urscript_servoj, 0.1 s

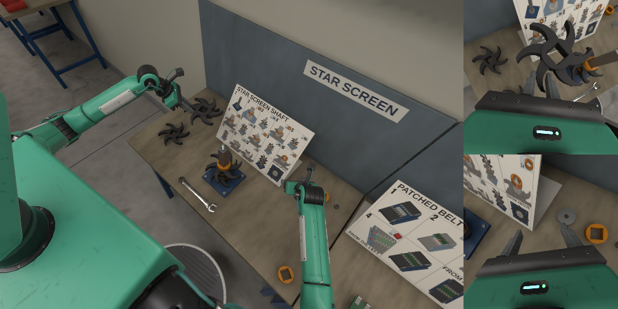R joints 21 36 -33 94 -135 55 -4, 649 -238 104, 52 35 -78, 53 -85 -2, 80. L joints 29 46 -25 108 -117 75 -12, 620 274 265, 42 -41 -81, -70 -71 0, 20. Torso joints 777. Base. Camera 147 -255 956, 46 30 -83, 57 -82 2
servoj([0.3742, 0.6287, -0.5675, 1.6485, -2.3562, 0.9653, -0.0669]) # right
rq_move(69) # right
servoj([0.5022, 0.8029, -0.4365, 1.8807, -2.0401, 1.3081, -0.2107]) # left
rq_move(208) # left
set_torso([0.777])
set_base([0.000, 0.000, 0.0000])

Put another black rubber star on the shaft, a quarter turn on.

servoj([0.3642, 0.6158, -0.5260, 1.5954, -2.4516, 0.9672, 0.0528]) # right
servoj([0.5197, 0.7906, -0.4368, 1.9920, -2.0208, 1.3776, -0.1638]) # left
rq_move(255) # left
set_base([0.000, 0.000, -0.0002])
